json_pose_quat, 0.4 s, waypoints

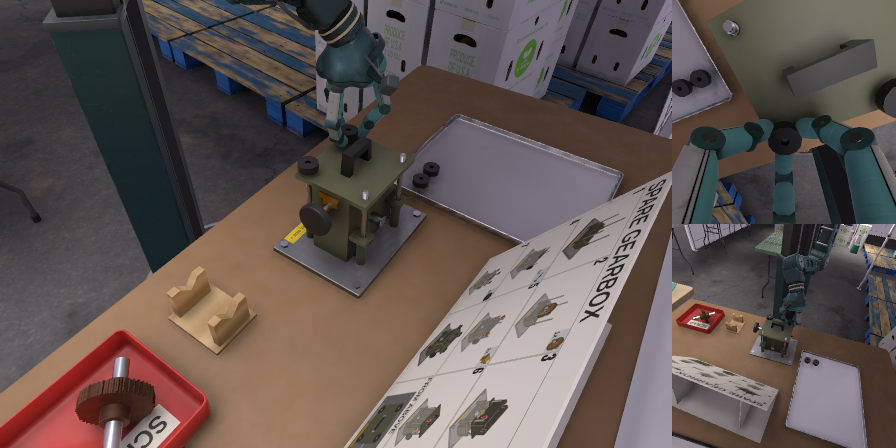R 263 -286 161, 0 1 -100, -99 17 1, 24, tips 0 -20 152, 19 11 152, -17 10 152. Base. Camera 120 -893 571, 14 69 -70, 98 -19 1
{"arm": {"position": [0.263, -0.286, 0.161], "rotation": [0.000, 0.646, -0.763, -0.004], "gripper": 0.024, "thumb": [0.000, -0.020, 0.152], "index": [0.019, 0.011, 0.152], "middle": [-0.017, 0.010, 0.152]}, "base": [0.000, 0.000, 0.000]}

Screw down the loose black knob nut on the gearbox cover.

{"arm": {"position": [0.263, -0.286, 0.162], "rotation": [-0.002, 0.381, -0.925, 0.001], "gripper": 0.009, "thumb": [0.000, 0.004, 0.138], "index": [-0.012, -0.007, 0.130], "middle": [0.014, -0.008, 0.130]}}
